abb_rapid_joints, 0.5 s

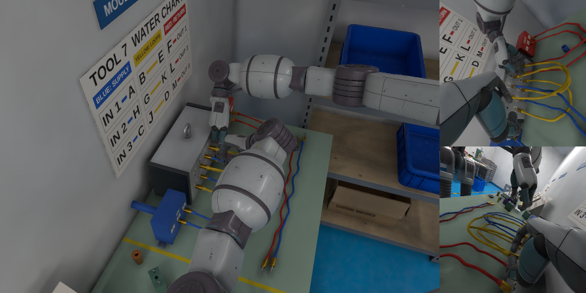R joints 68 31 -65 43 111 -92 -104, 737 -273 95, -9 13 -99, -33 93 15, 2, tips 27 40 134, 30 69 135, 9 55 78. L joints 67 15 -83 103 19 -88 45, 627 -129 164, 21 36 -91, -87 50 0, 12, tips 24 -35 133, 26 -81 136, 9 -54 93. Torso joints 570. Base. Camera 299 428 961, 37 -58 -73, -85 -53 0
T_ROB_R: MoveAbsJ [68.0,31.4,-64.5,43.0,111.0,-91.8,-104.0], vmax, fine, tool0;
T_ROB_R: g_MoveTo 1.6;
T_ROB_R: Set_thumb [27.1,40.2,134.0];
T_ROB_R: Set_index [30.4,69.0,135.0];
T_ROB_R: Set_middle [8.8,55.4,78.4];
T_ROB_L: MoveAbsJ [67.5,15.3,-83.4,102.5,19.4,-88.4,45.2], vmax, fine, tool0;
T_ROB_L: g_MoveTo 11.8;
T_ROB_L: Set_thumb [24.1,-35.5,133.0];
T_ROB_L: Set_index [25.8,-81.3,135.5];
T_ROB_L: Set_middle [8.8,-54.2,92.6];
Set_torso [570.2];
Set_base [0.0,0.0,0.0];

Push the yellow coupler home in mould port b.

T_ROB_R: MoveAbsJ [64.1,39.6,-62.8,59.7,110.9,-76.6,-100.8], vmax, fine, tool0;
T_ROB_R: g_MoveTo 0.0;
T_ROB_R: Set_thumb [27.8,48.8,129.9];
T_ROB_R: Set_index [29.1,61.7,130.8];
T_ROB_R: Set_middle [8.8,55.4,78.3];
T_ROB_L: MoveAbsJ [67.5,15.3,-83.4,102.5,19.3,-88.4,45.2], vmax, fine, tool0;
T_ROB_L: g_MoveTo 11.9;
T_ROB_L: Set_thumb [24.1,-35.4,133.0];
T_ROB_L: Set_index [25.8,-81.6,135.2];
T_ROB_L: Set_middle [8.8,-53.7,91.9];
Set_base [0.2,0.0,0.0];
